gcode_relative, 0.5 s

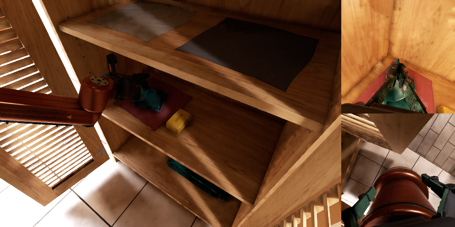R 267 -54 20, 0 0 -100, 0 -100 0, 138. L 324 694 113, 44 79 -43, 86 -50 -3, 5. Camera 346 69 550, 10 68 -73, 99 -17 -2

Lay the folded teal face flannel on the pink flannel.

T2 G91 G1 X-13.2 Y8.5 Z-0.9 A1.8 B0.8 C0.8 S0.0
